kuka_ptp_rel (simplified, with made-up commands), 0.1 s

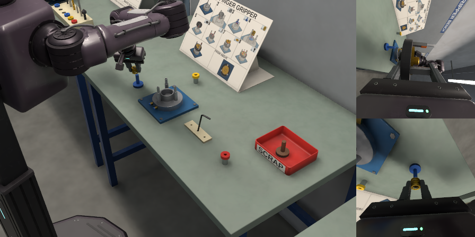R joints 92 24 -109 103 -55 -22 -42, 506 -2 92, 38 19 -91, -46 89 0, 24. L joints 72 78 -122 103 34 49 -20, 451 204 173, 35 -94 0, 1 0 100, 68. Torso joints 823. Base. Camera -474 -1027 963, 60 50 -63, 61 -79 -4

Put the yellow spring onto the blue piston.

R: PTP_REL {A1 0.28, A2 -1.49, A3 -0.97, A4 -2.11, A5 1.11, A6 0.92, A7 -0.35}
R: GRIP(0.3)
L: PTP_REL {A1 -0.09, A2 -0.08, A3 0.03, A4 -0.14, A5 0.13, A6 0.04, A7 0.10}
L: GRIP(27.9)
